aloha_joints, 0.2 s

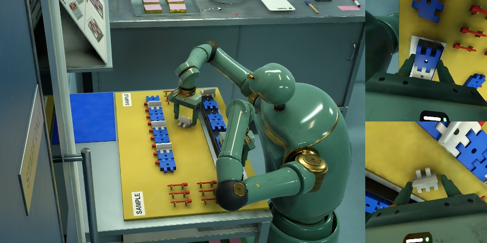R joints 139 55 -96 122 -108 117 -21, 473 -229 38, 0 0 -100, 76 -65 0, 72. L joints 118 27 -59 134 -117 142 148, 361 106 69, 0 0 -100, 100 0 0, 54. Torso joints 107. Base. Camera 766 1327 1083, -15 -82 -56, -99 15 4
[2.063, 0.473, -1.026, 2.331, -2.038, 2.472, 2.576, 0.49, 2.421, 0.966, -1.676, 2.131, -1.885, 2.041, -0.373, 0.66, 0.107, 0.000, 0.000, 0.000]

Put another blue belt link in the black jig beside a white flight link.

[2.060, 0.474, -1.023, 2.334, -2.038, 2.471, 2.579, 0.38, 2.412, 0.969, -1.677, 2.138, -1.889, 2.034, -0.367, 0.66, 0.107, 0.000, 0.000, 0.000]
